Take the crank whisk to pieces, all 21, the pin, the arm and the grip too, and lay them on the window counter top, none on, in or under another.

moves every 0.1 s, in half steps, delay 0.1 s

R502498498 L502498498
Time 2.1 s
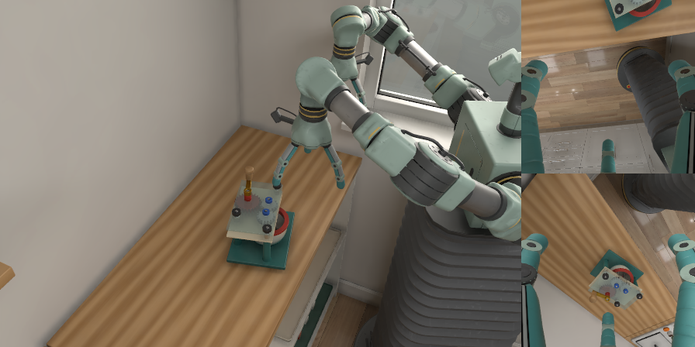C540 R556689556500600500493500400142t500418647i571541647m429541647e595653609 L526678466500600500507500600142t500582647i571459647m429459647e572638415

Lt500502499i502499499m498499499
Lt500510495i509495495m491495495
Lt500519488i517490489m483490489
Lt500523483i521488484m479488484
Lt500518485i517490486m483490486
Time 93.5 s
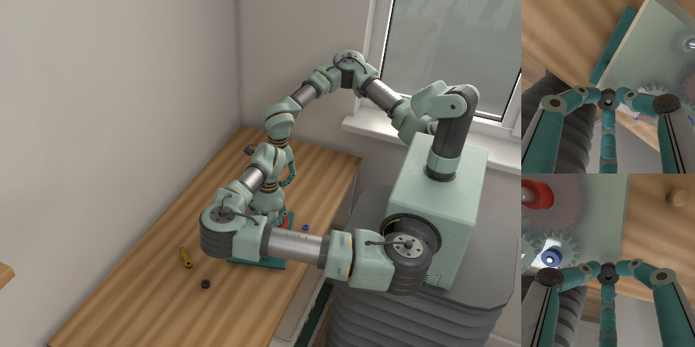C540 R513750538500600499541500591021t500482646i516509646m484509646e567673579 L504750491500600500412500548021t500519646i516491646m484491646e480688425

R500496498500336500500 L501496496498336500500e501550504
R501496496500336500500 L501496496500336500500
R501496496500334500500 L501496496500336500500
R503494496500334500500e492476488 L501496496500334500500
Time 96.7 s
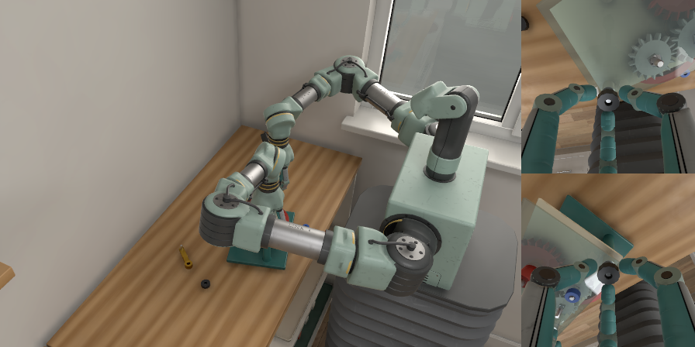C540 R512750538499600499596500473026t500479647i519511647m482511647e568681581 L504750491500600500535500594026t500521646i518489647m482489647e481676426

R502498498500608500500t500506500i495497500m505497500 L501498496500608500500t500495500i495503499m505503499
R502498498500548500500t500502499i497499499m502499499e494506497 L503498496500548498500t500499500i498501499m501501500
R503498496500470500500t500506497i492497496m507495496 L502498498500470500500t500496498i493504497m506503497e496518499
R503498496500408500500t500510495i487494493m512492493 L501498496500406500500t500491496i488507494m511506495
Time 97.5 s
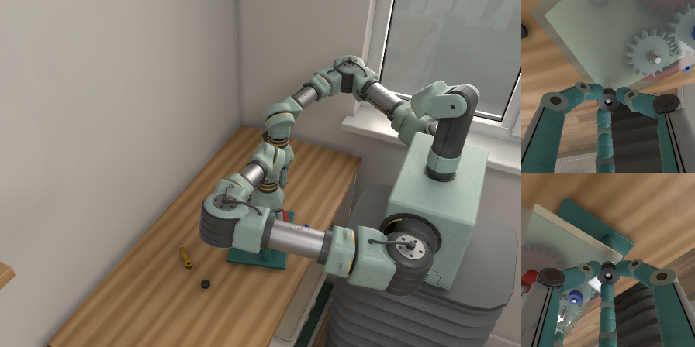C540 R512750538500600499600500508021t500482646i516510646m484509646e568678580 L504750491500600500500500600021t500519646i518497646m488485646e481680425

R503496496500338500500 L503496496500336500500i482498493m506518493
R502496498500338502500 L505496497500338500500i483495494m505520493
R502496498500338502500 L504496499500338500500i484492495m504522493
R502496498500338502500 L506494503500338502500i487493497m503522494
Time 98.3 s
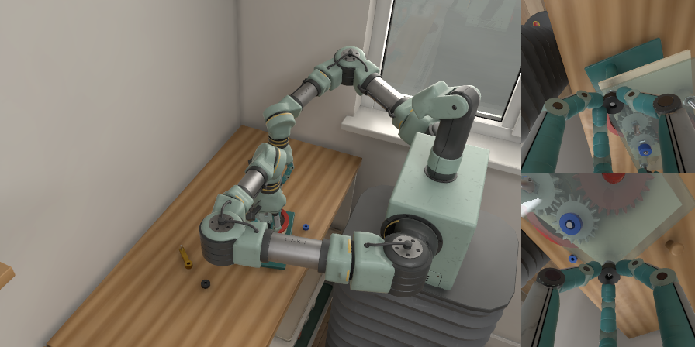C540 R513750537500600500474500597021t500483646i517509647m484510647e567671578 L505750490500600499402500482016t500520647i509491645m498485643e480692425

R500498498500338500500 L495496507502336502500t501487494i494506496m492519498
R500498500500346500500 L493498507502344502500t501486493i492505495m489516501
R500496500500386500500 L493494507502386502500t501488495m487516503
R500494500 L491490506502432502500t501487494i489501495m487515503
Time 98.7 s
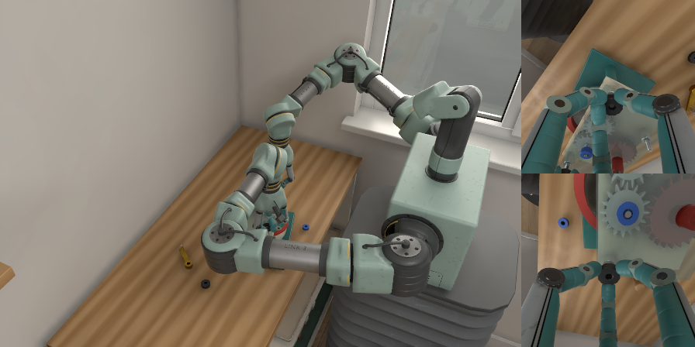C540 R513750537500600500412500547021t500483646i517509647m484510647e566668577 L505750490501600499445500416010t500516645i510497644m503488639e481699425

R500494500500472500500 Lt501488494i491502495m487515503
Lt501488495i491502496
R500496498 Lt501488494
Lt500494498i496499499m496509500
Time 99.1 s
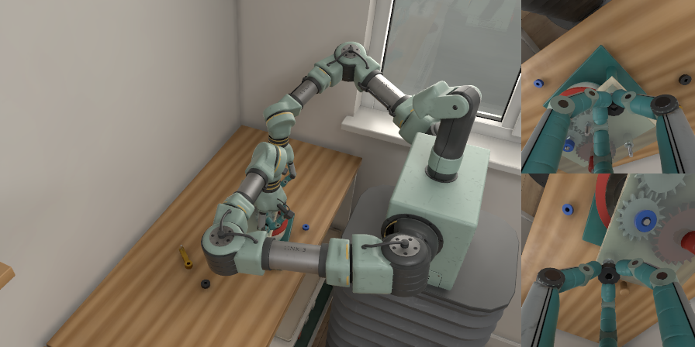C540 R513749537500600500407500536021t500483646i517509647m484510646e566667577 L505749490501600499457499410004t500514644i505500641m500489641e481699425

Lt500499500i502495502m492506502
Li503495502m491506503
hold
hold
R500498500 Lt500496498i498497500m492507502
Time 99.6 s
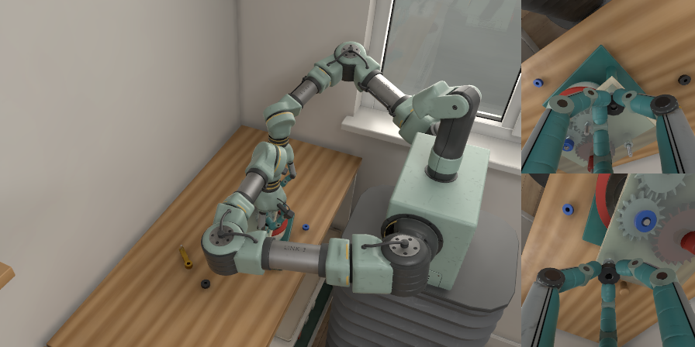C540 R513749537500600500407500536021t500482646i517509647m484510646e566667577 L505749490501600499457499410007t500515645i508499643m501489641e481699426

Lt500494498i495499499m494508501
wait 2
R500500500
Lt500494498i495499499m495509501
hold
R500498500
R500488500t500510496i485493493m514492492 L493486505
R500468500 L491468502502502502500e498484500
R508456500500514500500 L476452495502516502500e496470491
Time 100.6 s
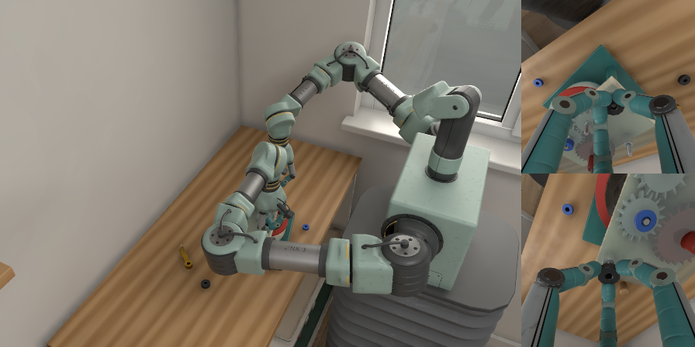C540 R513749538500600500407500536021t500482646i517509647m484509646e566666577 L505748490501600499457499410004t500514646i507500643m500490642e481698426

R522456500500538500500 L455448479502540500500t500497498i498497499m498504499e492452470
R539472497500570500500e515490505 L430460464502568500500t500495498i495500498m504504498e488450445
R547494497500604500500e525504517 L406488449502594500500t500501502i502496504m497499503
R550514495500628500500 L395522445500612500500t500500503i501497504m498499504
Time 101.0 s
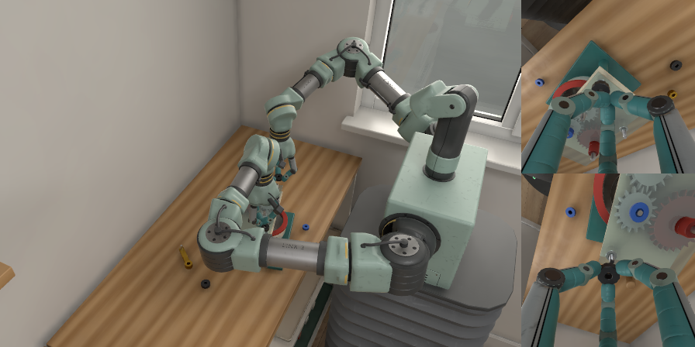C540 R515743538500600500417500556021t500482646i517509647m484509646e570664578 L497742488500600500438500421000t500510644i506498643m493496643e479691419

R547530497500642500500 L391554444500622500500t500499502i500498503m500500503
R543538498500646498500 L402580450500624500500t500496501i497501501m503502501
R533532500500614498500 L431568466500594500500t500495500i496502500m505503500
R520518500 L463544481502558502500t500495500
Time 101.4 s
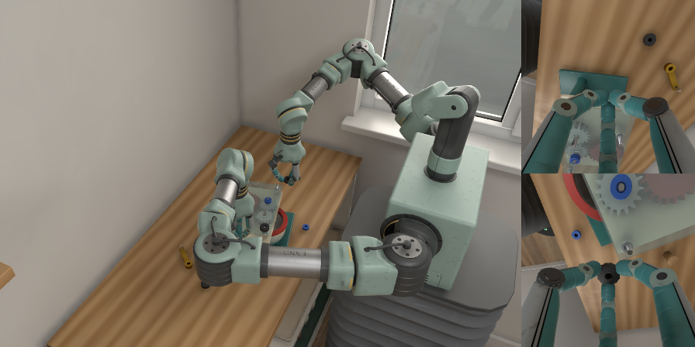C540 R523749538501600500484500599021t500482646i517509647m484509646e574669582 L479752479501600499402500480001t500509647i507496647m493496648e478691409

R510504500500530500500 Lt500495497i494504496m507504496
Lt500495497i493504496m507504496
L503498496500502500500t500495497m507504496
Li493504497
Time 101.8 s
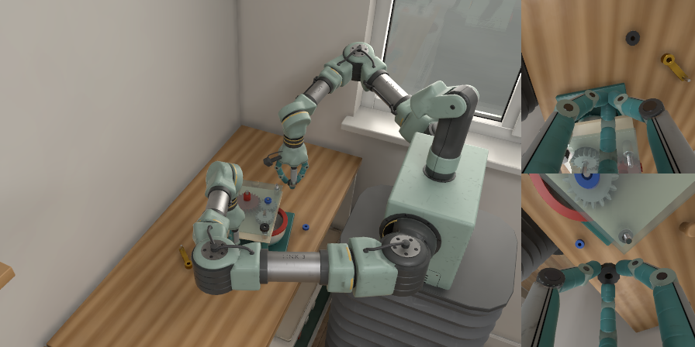C540 R524749538501600500498500600021t500482646i517509647m484509646e575670583 L477754478500600500400500491000t500508647i506496647m494496647e478692408

L502498498
Ri486492492 L500498498
R507508497500514500500
R516522499500536500500
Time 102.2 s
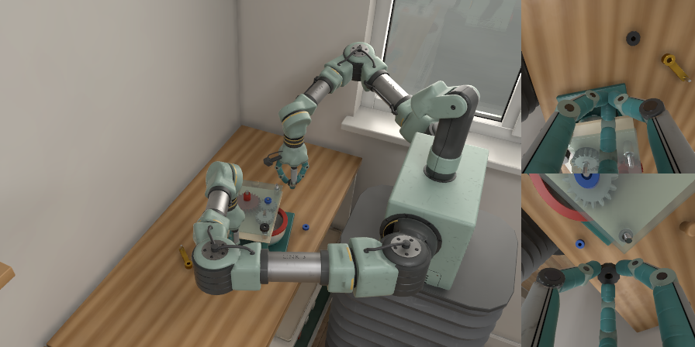C540 R524749538501600500498500600021t500482647i517509647m484509646e575670583 L477754478500600500400500490000t500508647i506497648m493497648e478692408

R525536499502570500500
R529544499502604500500 Li494504496
R531550500502630500500 L510490502500516500500t500498498i497502497m504502497
R529552499502644500500 L523480509500540500500t500507500i506497499m495497499
